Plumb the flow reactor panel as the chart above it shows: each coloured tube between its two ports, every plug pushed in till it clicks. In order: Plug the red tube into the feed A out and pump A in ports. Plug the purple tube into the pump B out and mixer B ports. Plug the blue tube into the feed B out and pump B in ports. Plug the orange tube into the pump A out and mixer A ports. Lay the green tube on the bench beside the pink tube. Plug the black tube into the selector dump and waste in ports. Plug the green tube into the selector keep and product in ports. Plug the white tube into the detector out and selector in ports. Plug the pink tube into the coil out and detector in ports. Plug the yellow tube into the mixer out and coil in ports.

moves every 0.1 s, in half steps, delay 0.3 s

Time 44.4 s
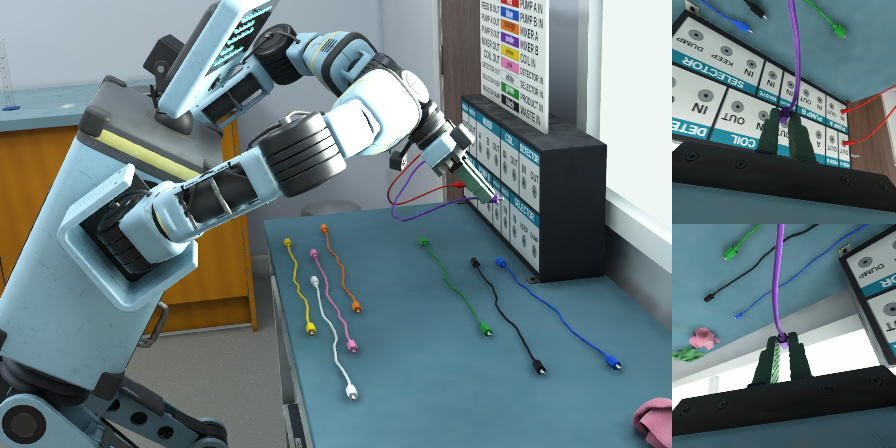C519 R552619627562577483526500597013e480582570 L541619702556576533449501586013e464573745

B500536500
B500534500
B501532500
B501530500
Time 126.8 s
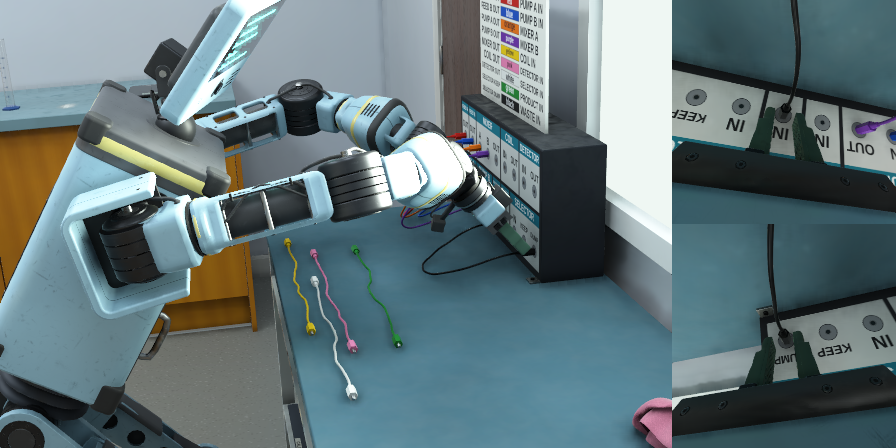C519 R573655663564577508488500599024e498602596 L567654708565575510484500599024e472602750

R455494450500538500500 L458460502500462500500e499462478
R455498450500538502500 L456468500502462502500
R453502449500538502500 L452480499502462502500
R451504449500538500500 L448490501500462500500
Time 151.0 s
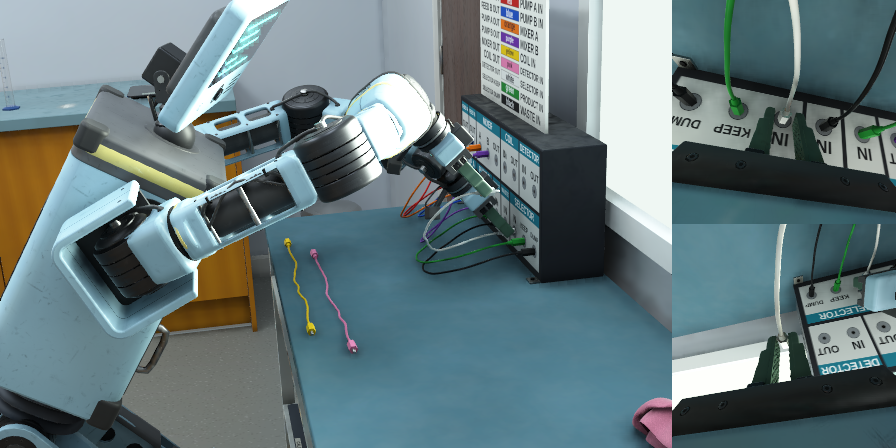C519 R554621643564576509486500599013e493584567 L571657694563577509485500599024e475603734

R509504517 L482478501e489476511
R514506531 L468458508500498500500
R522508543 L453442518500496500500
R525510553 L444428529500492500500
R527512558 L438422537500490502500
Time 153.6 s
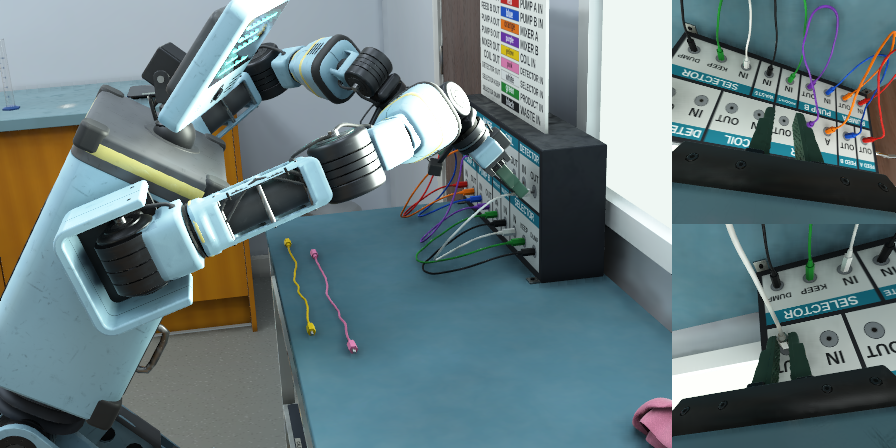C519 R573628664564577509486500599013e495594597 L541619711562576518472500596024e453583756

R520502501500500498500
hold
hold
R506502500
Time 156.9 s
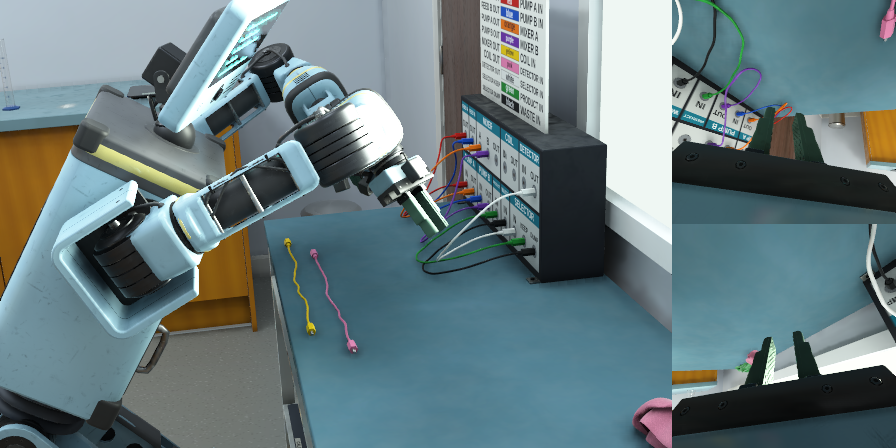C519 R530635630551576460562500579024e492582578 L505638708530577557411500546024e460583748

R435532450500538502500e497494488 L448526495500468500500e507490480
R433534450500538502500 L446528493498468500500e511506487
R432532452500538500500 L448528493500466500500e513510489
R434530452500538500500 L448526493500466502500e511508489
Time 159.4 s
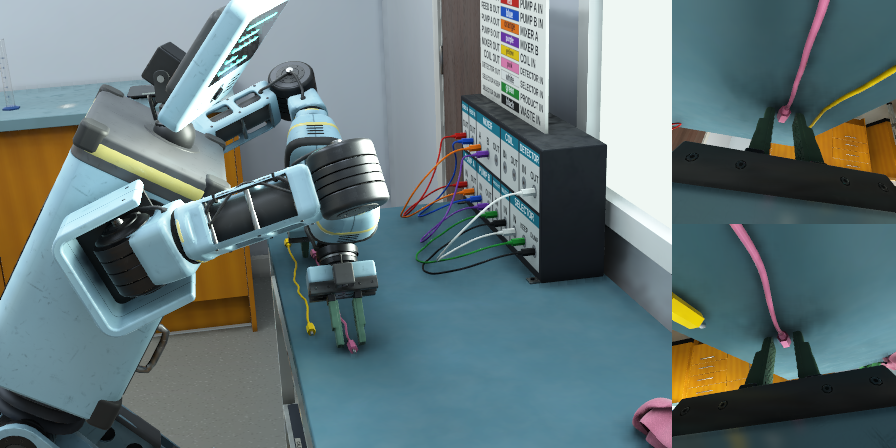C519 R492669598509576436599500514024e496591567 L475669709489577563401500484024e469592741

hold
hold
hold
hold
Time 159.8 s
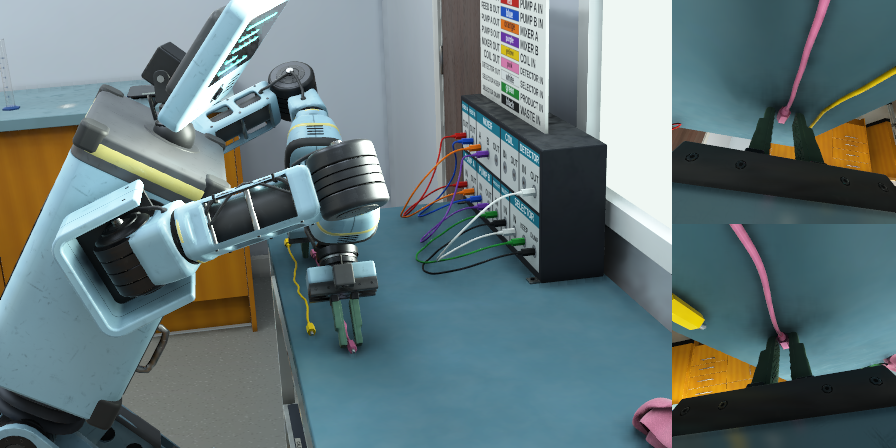C519 R492669598509577437599500514013e496591566 L475669709489577563401500484024e469592741

hold
hold
hold
hold
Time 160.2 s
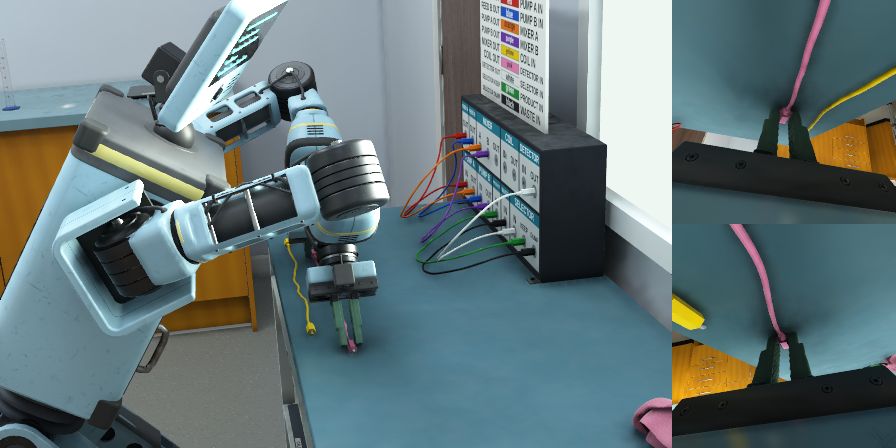C519 R492669598509577437599500514013e496591566 L475669709489577563401500484013e469592741

R500490502 L500490498
R500476504498498500500 L500476498500502500500
R500456508498492500500 L502454494500510500500
R501438512500484500500 L507434488500518500500
R505426516500474500500e478452497 L513426483500526500500e480450491
R513426519500468500500e476452499 L521426481500532500500e479452489
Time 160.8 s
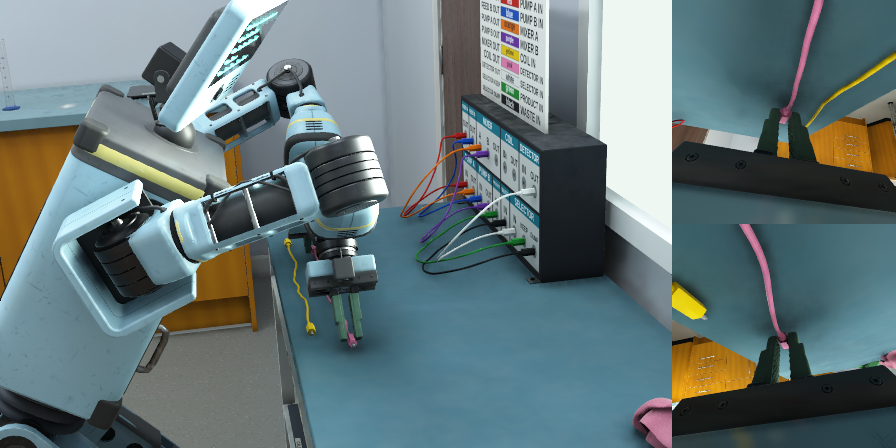C519 R492665599510577436599501516013e495590566 L475665708491577563401500486013e468591742

R529436520498466500500 L539436482500534500500e484466491
R549446519498466500500 L559448483500534500500e490478493
R565454517500466500500 L573458484500534500500e496486492
R575460518500466500500 L581462482500536500500e498492494
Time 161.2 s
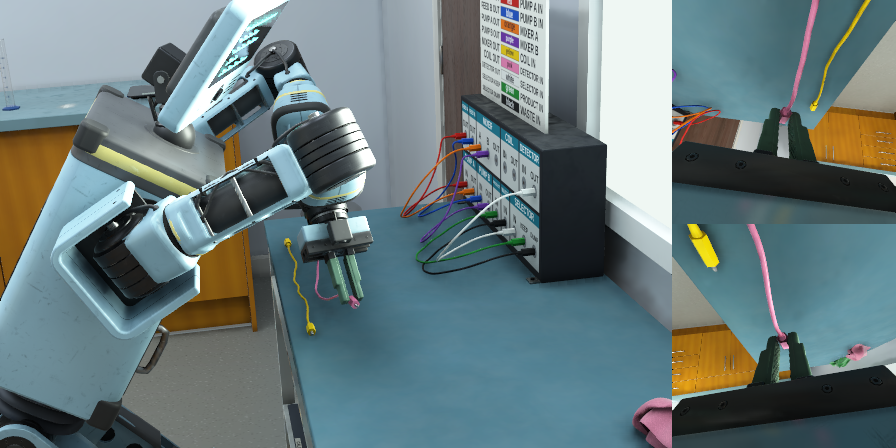C519 R495650602523577440593500536013e491581565 L479649705505577564400500507013e464581740

R577462518500466498500 L585464482500536500500e500494494
R577464518500466498500 L585464484500536500500e500494494
R577462518500464500500 L583464482500536498500e500496496
R577464518498464500500 L583466482500536498500e500498496
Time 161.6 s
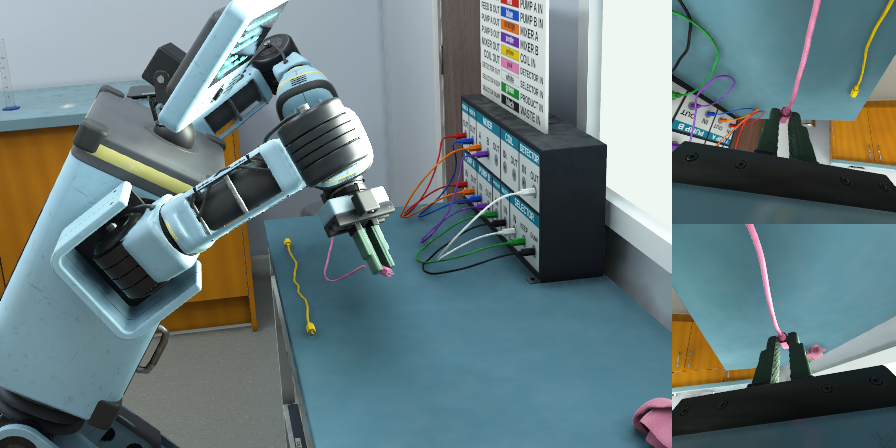C519 R509640607537577448581501559013e488577563 L495640701521577560406499533013e463577739

R579464518500466498500 L583466482500536500500e500498496
R577462518500466498500 L583464482498536500500e502498494
R575462518500464500500 L583464480498536498500
R575464520500464500500 L583466480498536498500
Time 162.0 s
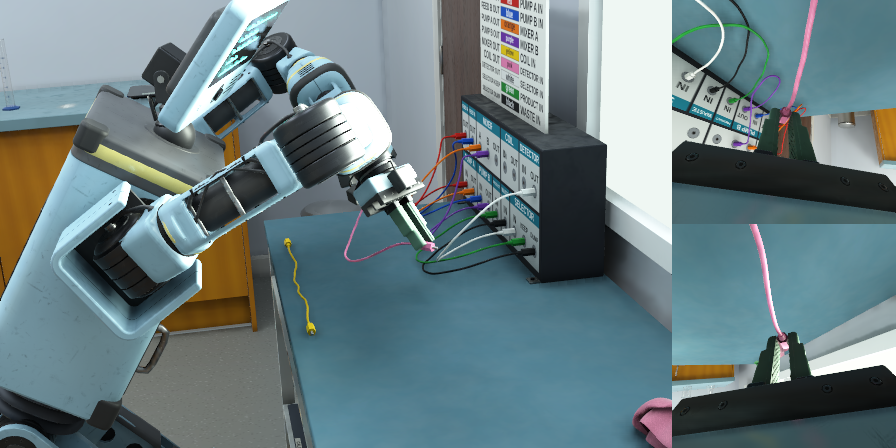C519 R526632610550577459562501578013e487576559 L514631697536577553418499557013e463577737

R573468518500468500500 L579468482500534498500
R565470517500470498500 L573470484500532498500
R547478513500478498500 L553478487500524500500
R528488507500486500500 L530486492500514500500
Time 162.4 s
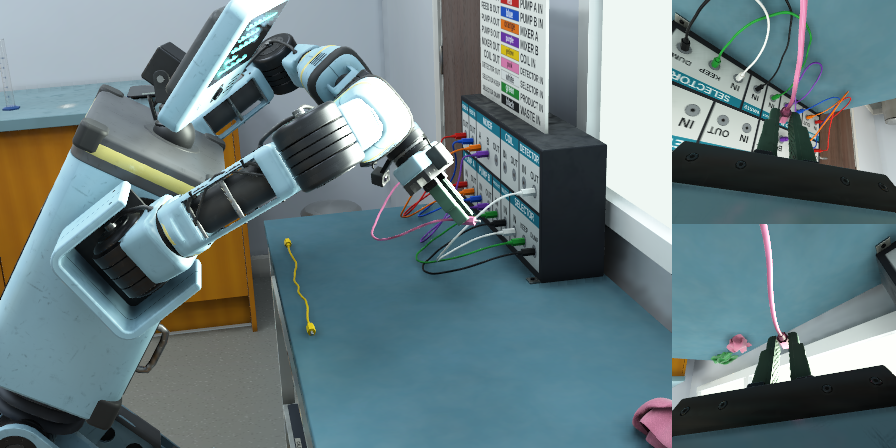C519 R543623615559577474540501592013e487577557 L532623693549577541436500577013e464577736

R512494505 L514494495
hold
L500502500
hold
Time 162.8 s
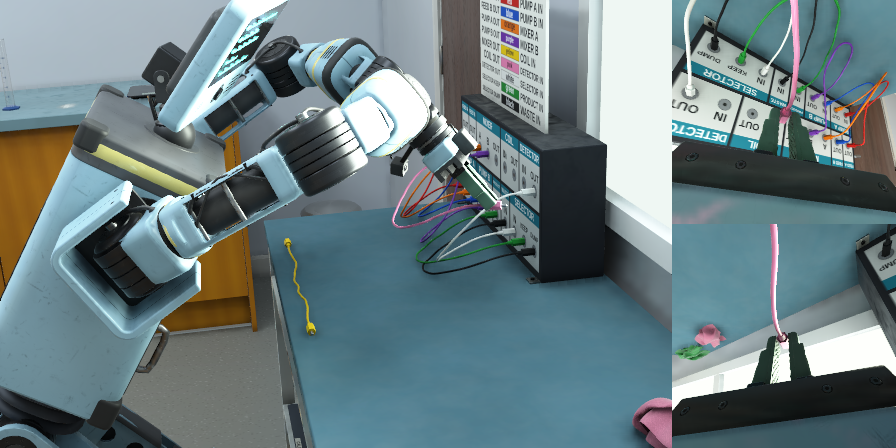C519 R552619617562577483526501597013e488578557 L542618691555577533448500586013e466578734

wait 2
B500503500
B500509500
B500517500
L500500506498502500500 B501523500
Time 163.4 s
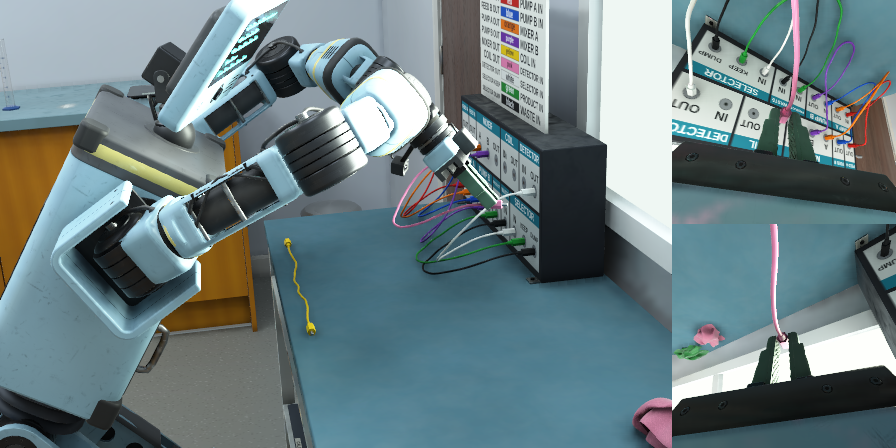C519 R552619617562577483526501597013e488578557 L542619691555576533448500586013e466578734

B501524500
B501520500
L500500496 B500512499
hold
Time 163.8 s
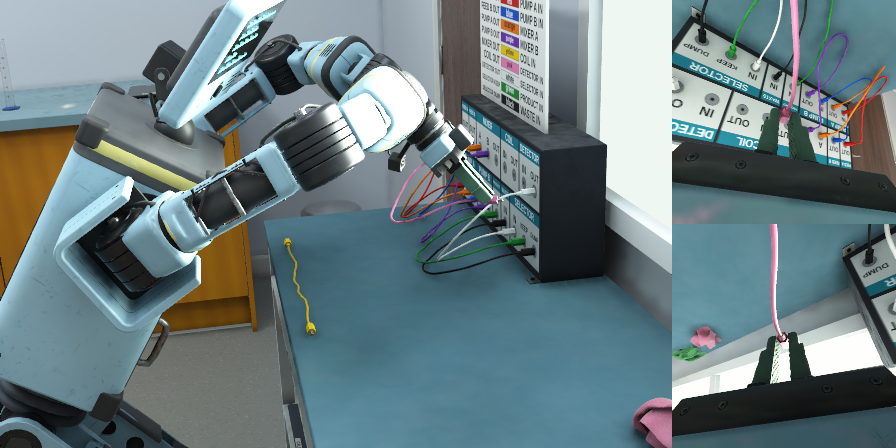C519 R551619625562576483526501597013e487578563 L541619699555577533449500586013e465578741

hold
hold
hold
hold
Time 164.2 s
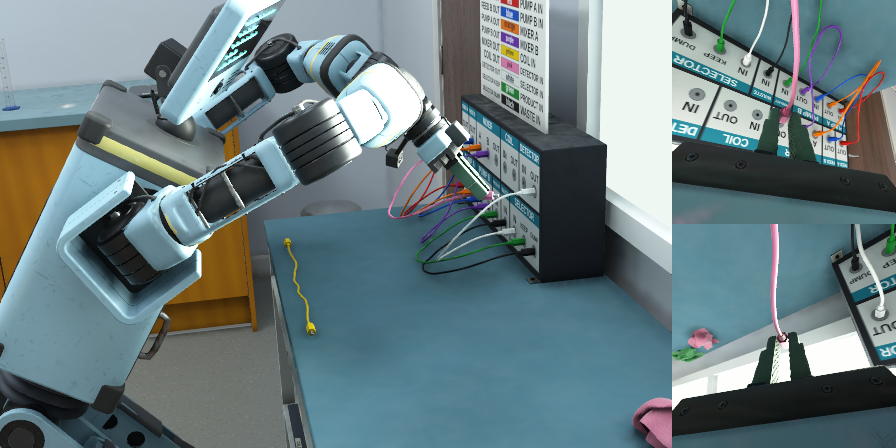C519 R551619629562576483526501597013e486578569 L540619703556577532449500586013e464578747

hold
hold
R502500504500496500500 L508500494500504500500
R503502512500490500500 L520502491500510500500
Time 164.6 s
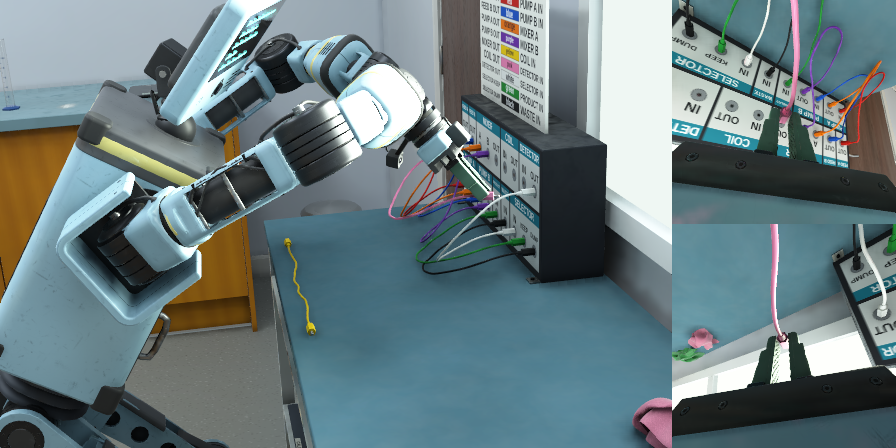C519 R551619629562577483526501597013e486578569 L541619703555577532449500586013e464578746

R505504522500482500500 L535506482500518500500
R506506532500474500500 L550506473500524500500
R508508536502470500500 L558508469500528500500
R508508536502470500500 L558508469500530498500
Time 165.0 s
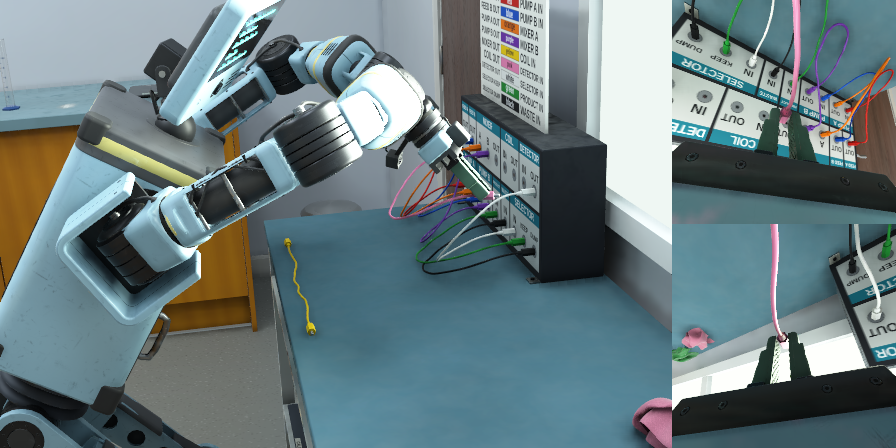C519 R551619631563576486521501598013e486579569 L544619701557577529454500589013e465579746

R506506534500472500500 L548514472500530498500
R504504532500474500500 L537516480500526498500
R503504524500482500500 L521518489500518500500
R503502512500488500500 L506518494500512500500
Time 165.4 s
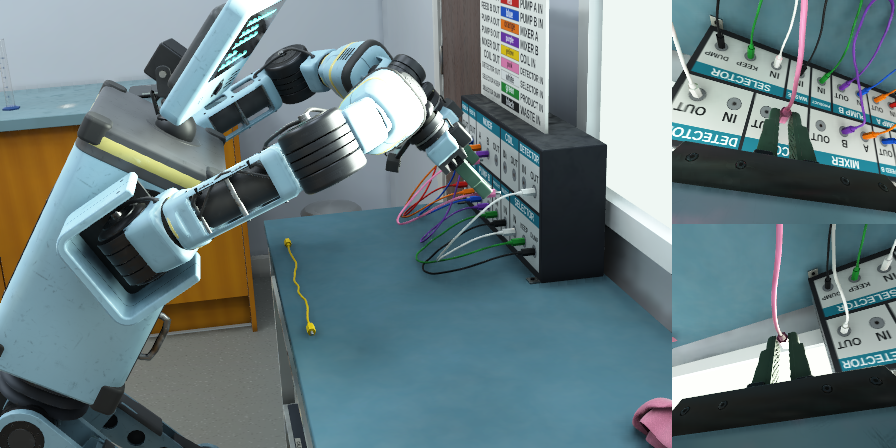C519 R553620639564576501499500600013e487581568 L556621695562577517474500597013e469583742

R502502506
L500502500
hold
hold
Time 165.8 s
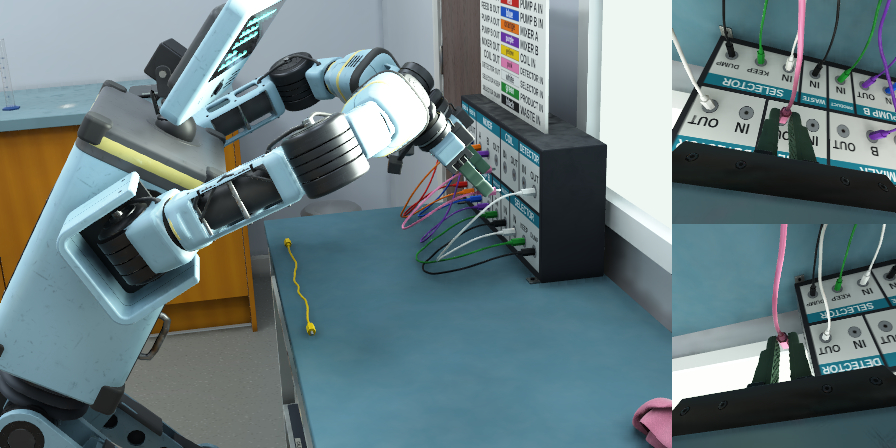C519 R554621643564576509486500599013e488583569 L560625692564576509486500599013e471587742

hold
L502502500
L516512503
L530520506
R500500500 L534518506
L532510506
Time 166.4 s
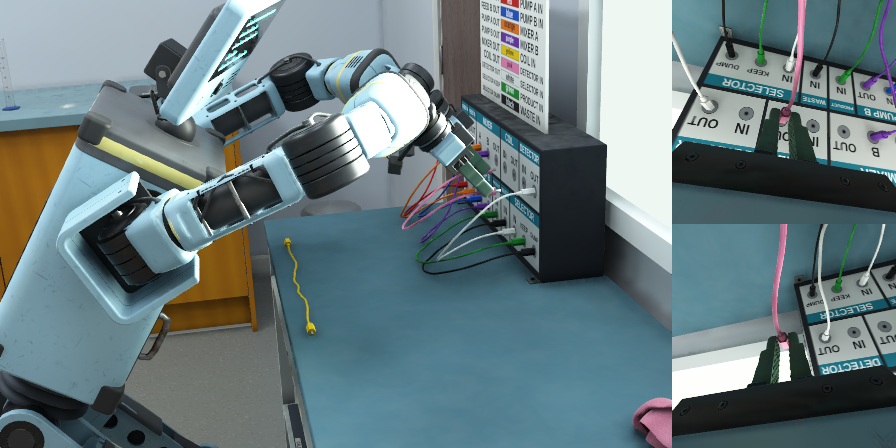C519 R554621643564576509486500599013e488583569 L560625692564576509486500599013e471587742

L526504505
L520500503
L518498503
L516500501
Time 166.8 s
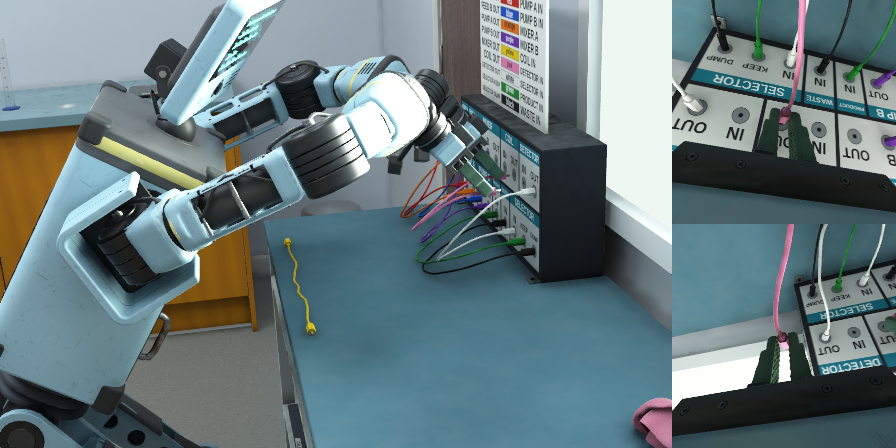C519 R554621643564576509486500599013e488583569 L568628694564577509486500599013e474591738

L520500503
L524500503
hold
hold
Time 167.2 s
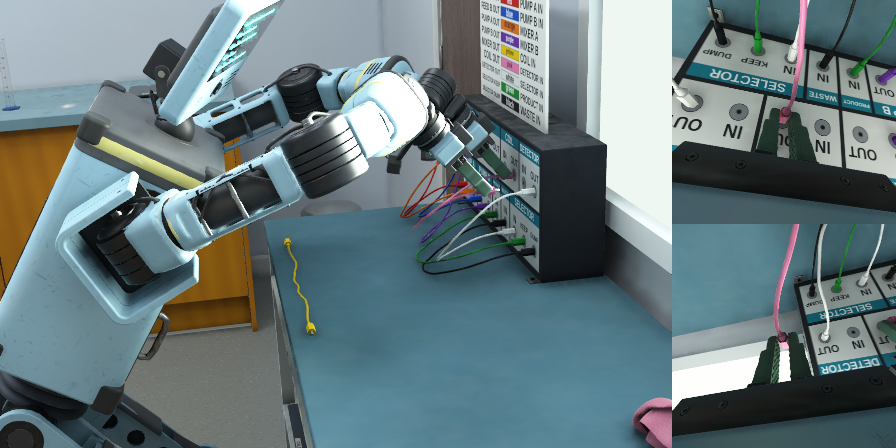C519 R553621643564576509486500599013e488583569 L570628694563577509486499599013e475592736

hold
L506500500
L498500500
L496500500
hold
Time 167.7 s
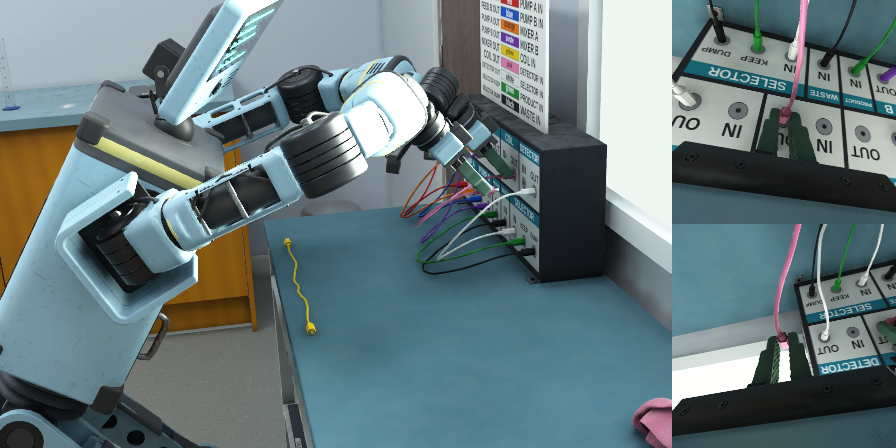C519 R553621643564576509486500599013e488583569 L571628694562578509486499599013e475593734

hold
L498500498500500502515
L498500498500500502511
hold
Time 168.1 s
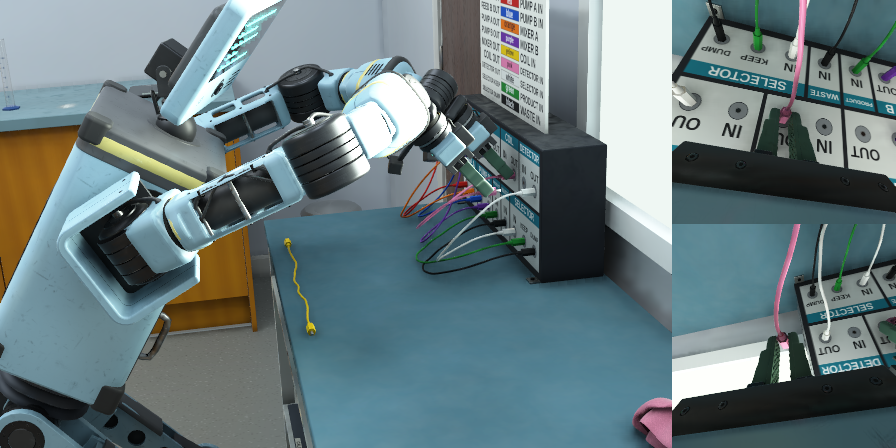C519 R554621643564576509486500599013e488583569 L571628694564576509486500599013e475592736

hold
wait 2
R503500514 L492492500
R508500534 L484482501
R513500561 L469474516500498500500
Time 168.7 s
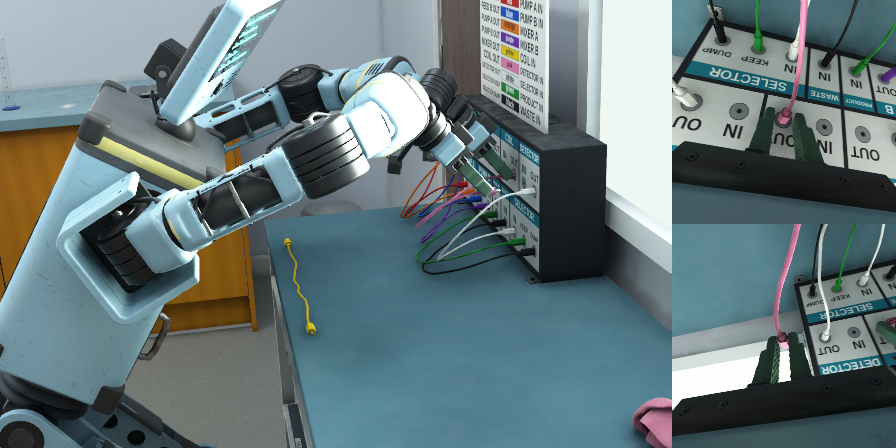C519 R554621643564576509486500599013e488583569 L571628694563577509486500599024e475592735

R518500583 L452474532498496500500
R521500595502500500500 L439480553498492500500
R521500595 L434486571500490500500e454476578
R519502587500500500500 L432488577500490500500e448478577
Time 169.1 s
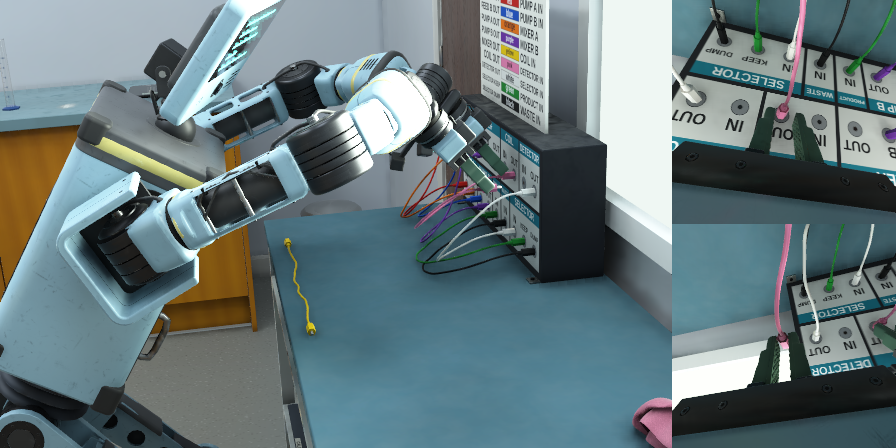C519 R556621650564577509486500599013e490583576 L567625695563577510486499599024e473590739

R516508575 L430488576500490500500
R510518547 L434490575500490502500
R505520520 L440490567500490502500
R504514504 L455494548500492502500
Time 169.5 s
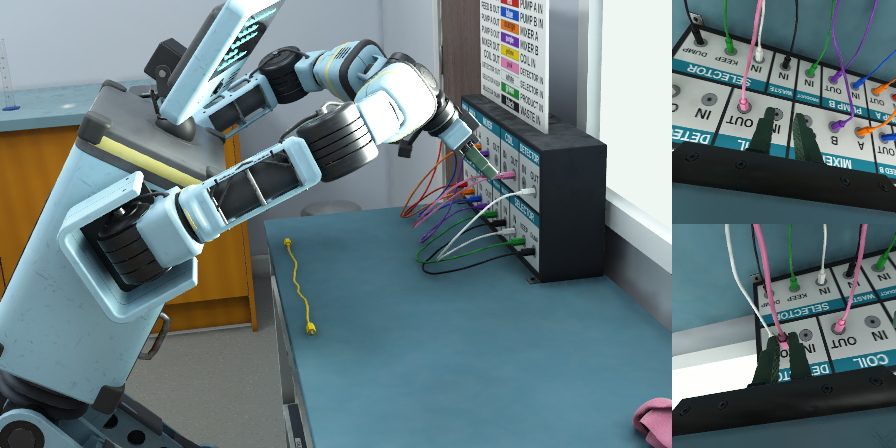C519 R560621671563577509486500599013e492585598 L553621709564576513479500598024e463585755

L474496529
L489498513500498500500
L496500506500498500500
hold
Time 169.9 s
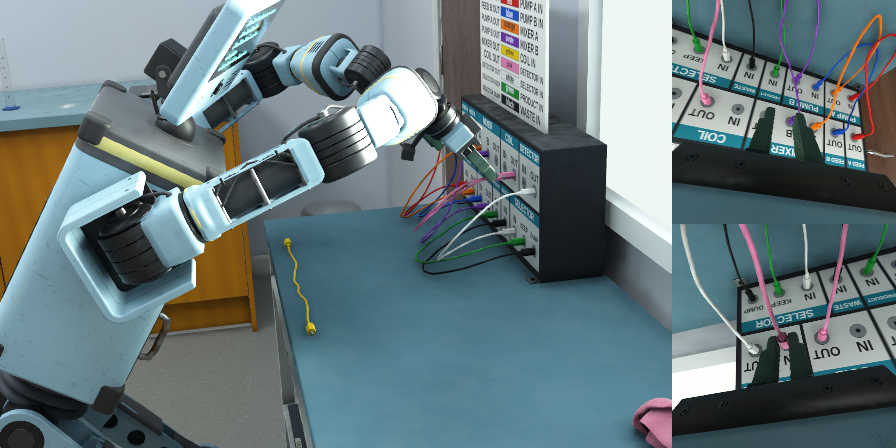C519 R562625677563577509486500599013e492588605 L540619723562576517473501596024e453584769

hold
R514512501
R530522502500498500500
R534522504
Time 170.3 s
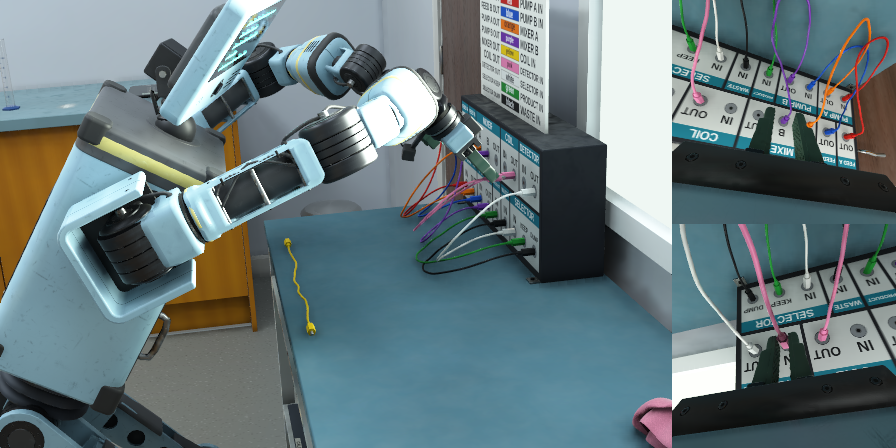C519 R562625677563577509486500599013e492588605 L538619725562576518471501596024e451585770

R532512504
R526504503
R520502503
R516500501
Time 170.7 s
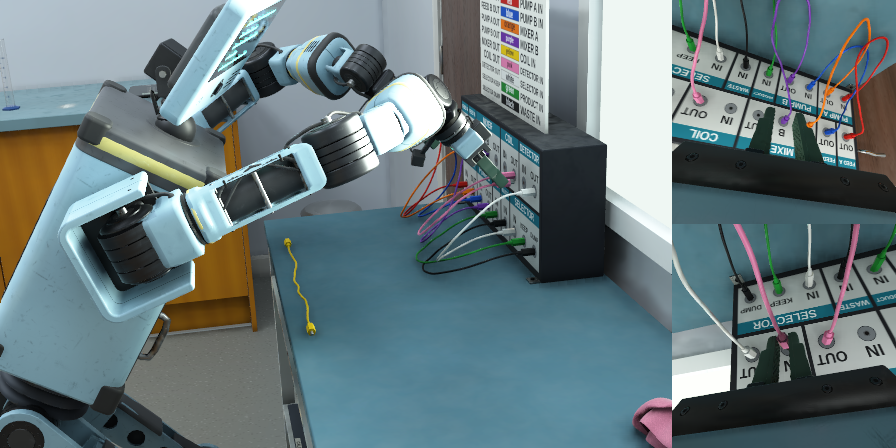C519 R567628678563577509485500599013e493592607 L538619725562576518471501596024e451585770

R516500501
R520502501
R524502501
L504502500
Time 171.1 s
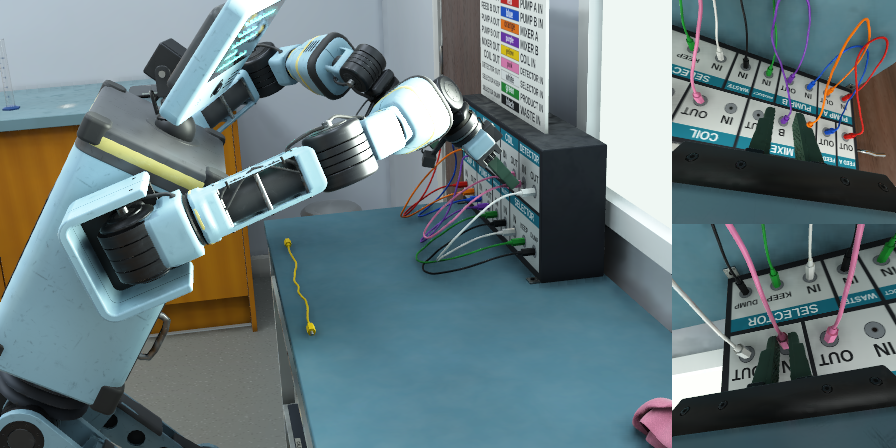C519 R572628678563577510485500599013e493594611 L538619725562576518471501596024e451585770

R516502501
hold
hold
R506502498
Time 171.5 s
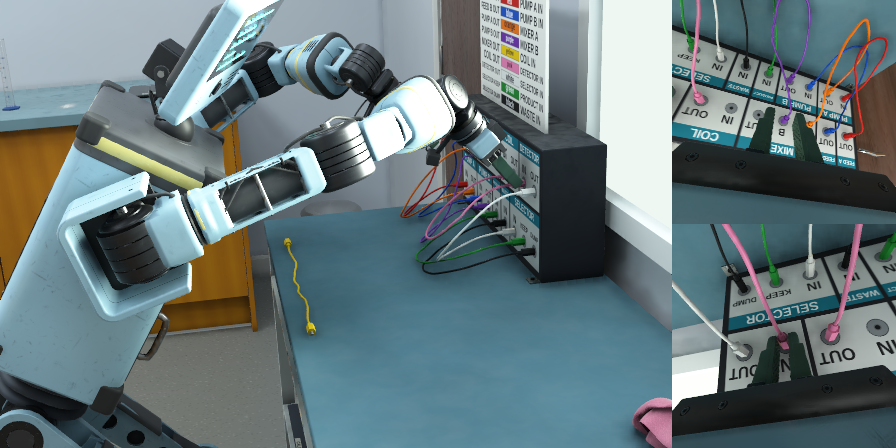C519 R573628679562578509485500599013e492595614 L538619725562576518471501596024e451585770

R498502498
hold
hold
hold
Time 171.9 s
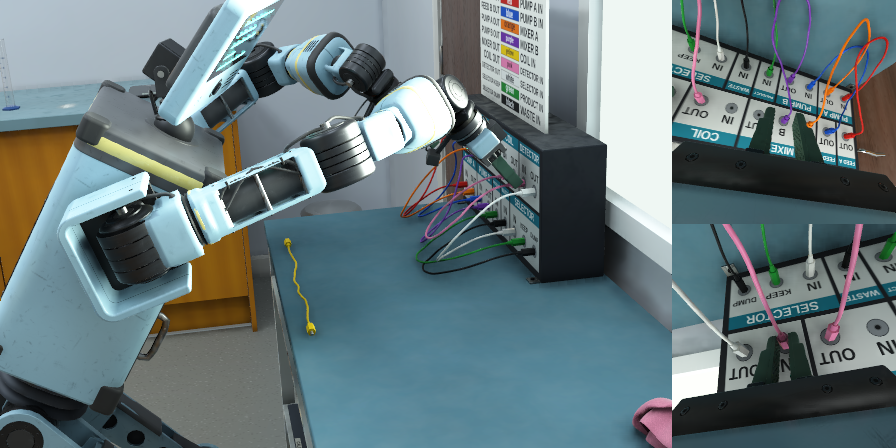C519 R573628679563577509485500599013e492595614 L538619725562576518471501596024e451585770

hold
R498502500500500502514
R498502500500500502511
R498500500
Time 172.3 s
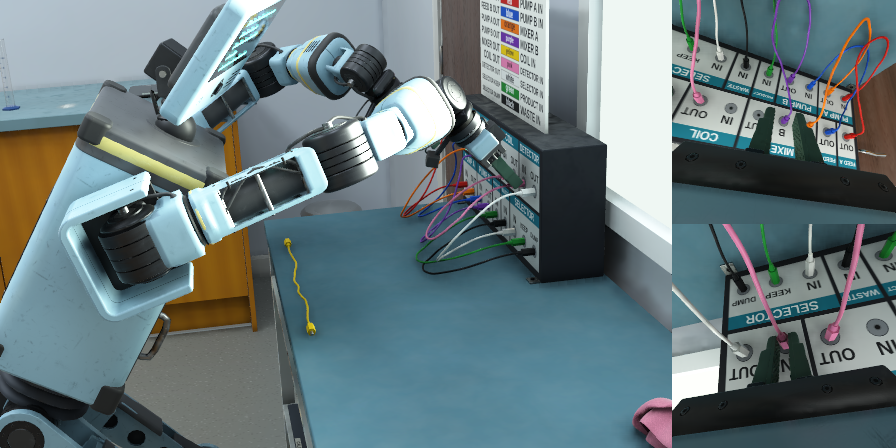C519 R573628679564576510485500599013e493595612 L539619725562576518471501596024e451585770

hold
hold
hold
R492490498 L492504500500496500500
R482480495500502500500 L480508501500490500500
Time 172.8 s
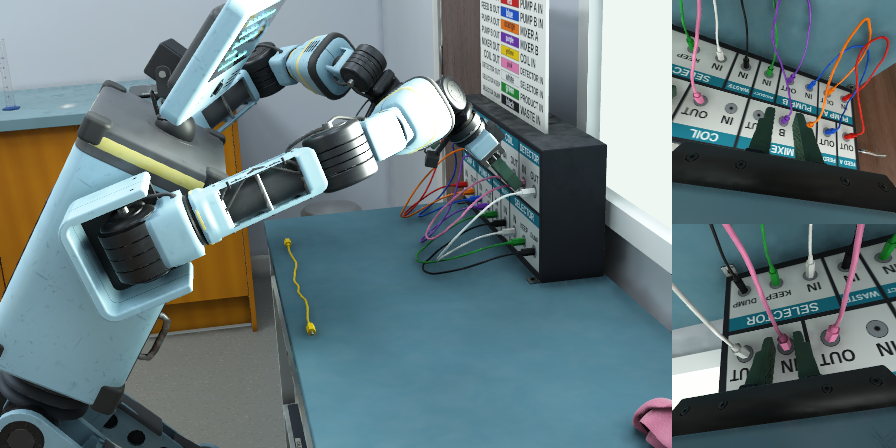C519 R573629679563577510485500599024e493595612 L538619725562576518471501596024e451585770

R463480486500510500500 L464514502500480500500
R445486475500518500500 L450522501500472500500
R434498460500528498500e492460460 L444526501502470500500e506510502
R426512452500536500500 L442526501502468500500
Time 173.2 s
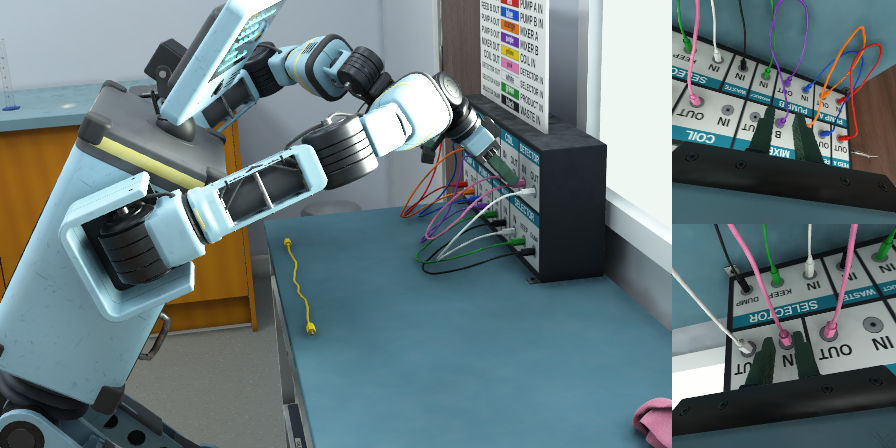C519 R570626678563577509487499599024e493593611 L535620725561576521466501594024e451584770

R425516450500538500500 L440528503500468502500
R425516450500538500500 L440528501500468502500
R423516450500538502500 L440526501500468500500
R421518450500540502500 L438526501502468500500e505488488
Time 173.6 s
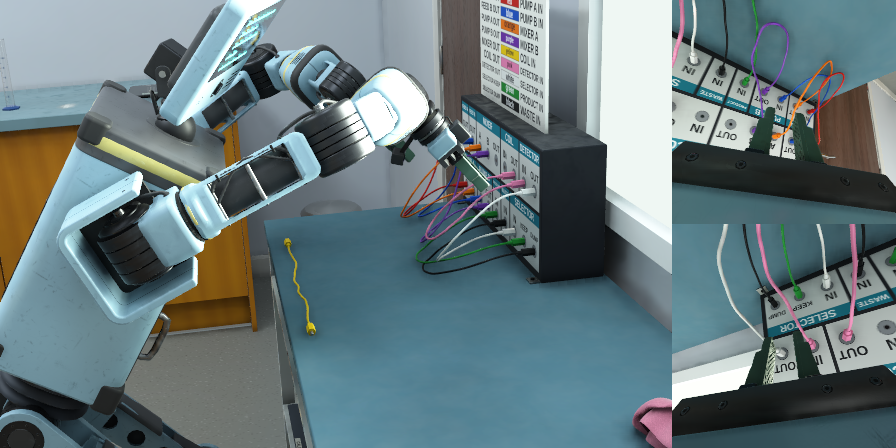C519 R555627669564577494510499600024e491585602 L523626725554576535445501584024e451585770

R423518450500540500500 L438528501500468502500e505486486
R420520452498538502500 L440526501500466502500e507490488
R420522452498538502500 L440526501500466500500
R420524452500540502500e494490494 L438526499500468500500
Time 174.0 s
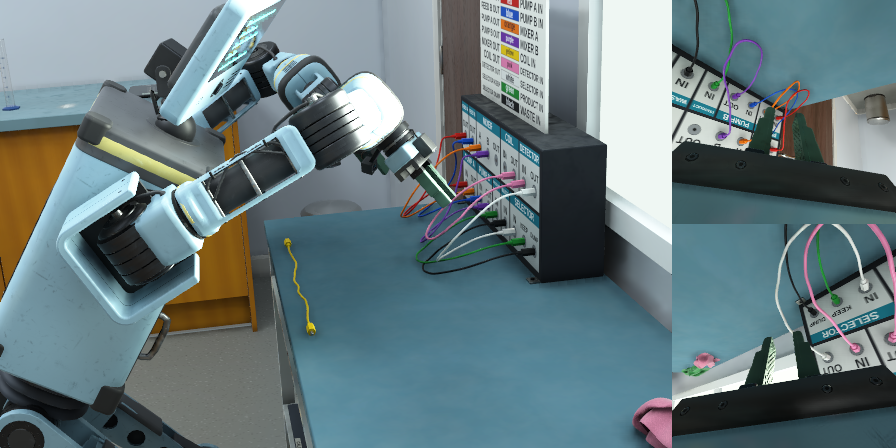C519 R537631658560577476538499593024e490580597 L509632726544576547427500568024e452584769

R420526452500540502500e496492496 L438528499500468502500
R422528452500538500500e498498496 L438526499500468502500e509492484
R422530454500540500500e500502496 L438526499502468500500e509490484
R422532454500540502500e502504496 L438526499502468500500e507484482
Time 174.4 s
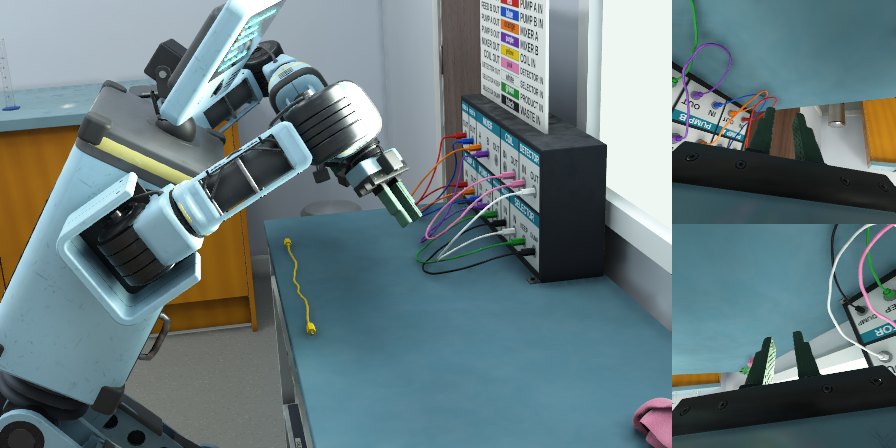C519 R520636647550577460563499578024e489578595 L496638726531577556412501548024e454583767

R420532456500538502500 L438526499500466502500e503478480
R420532454500538502500 L438526497500466500500e507490484
R420532454500540502500 L442526497500468500500e509500490
R422532456500540502500 L444526499500468502500
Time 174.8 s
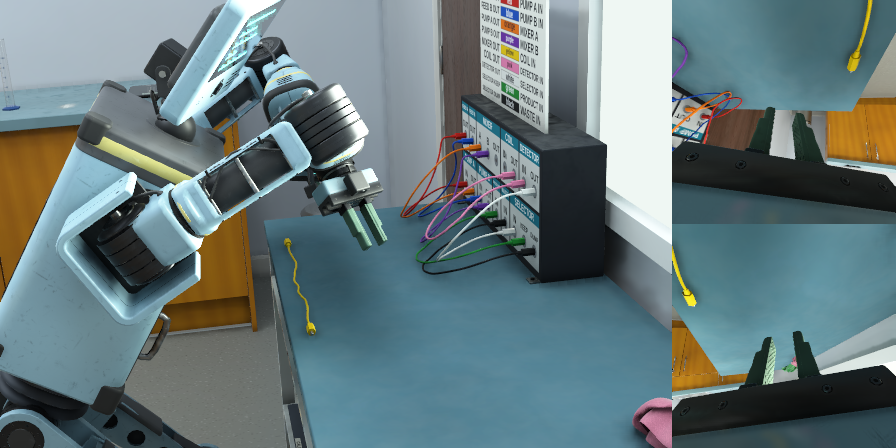C519 R503642637537577447582499557024e489578594 L482644725516576563403500524024e456581763

R424532460500538502500 L444524497500470500500
R428530462500536502500e502504492 L446522497500474500500
R445522471500526502500 L458516498500480500500
R465514482500516502500 L474510497500488500500
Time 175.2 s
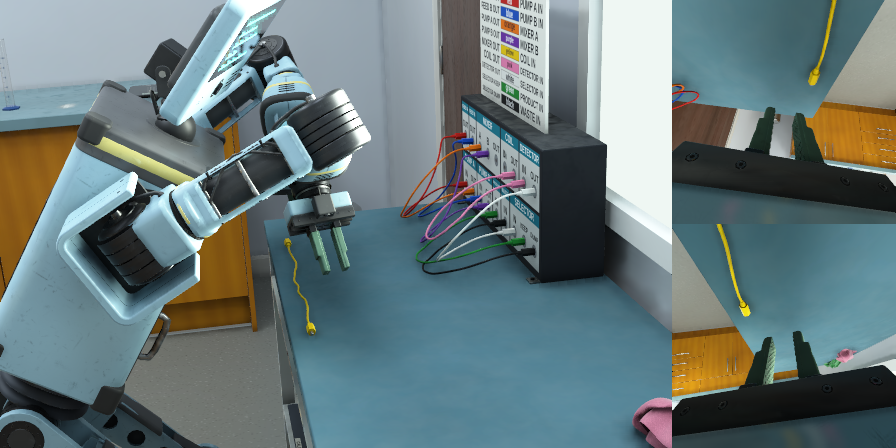C519 R486649627520577439595499531024e490579592 L469650725500576565400500500024e457580760

R482508493500508502500 L488504497500494502500
R496502498500504500500 L498502500
R500500500
hold
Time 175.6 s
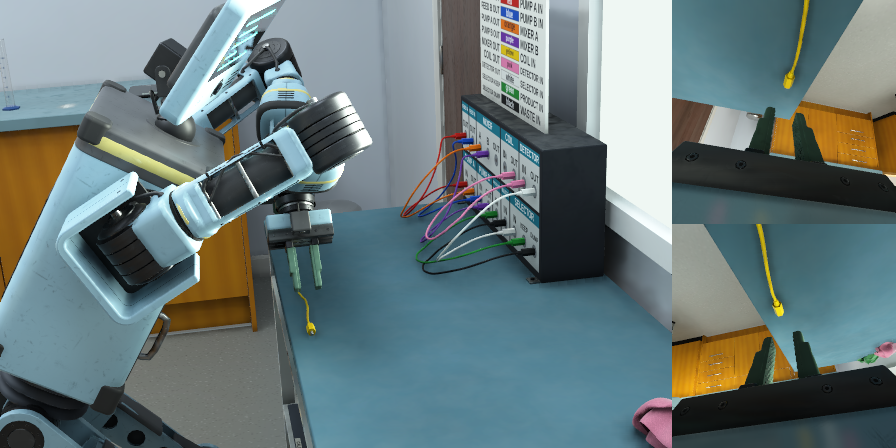C519 R475653621509576436599500514024e490580590 L461653724492576564401500487024e459582760

R500502500 L500502500
R500514494 L500514504
R503530488 L499530510498500498500
R503544482 L497546516
R501552480502502500500 L497556518e510530509
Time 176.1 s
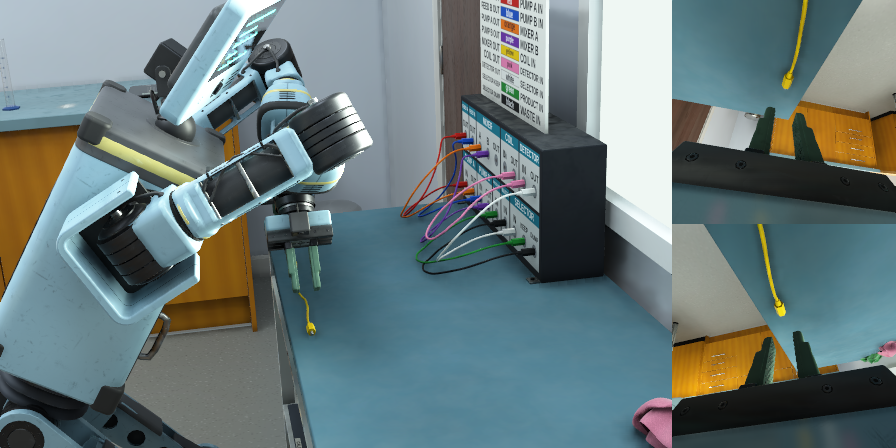C519 R475654621509576436599500513024e490580590 L461653724491576564401500487024e459582760

R501548486 L499550512e510522505
R500536492 L500536504
R498524498 L500524502
R500516500 L500516500
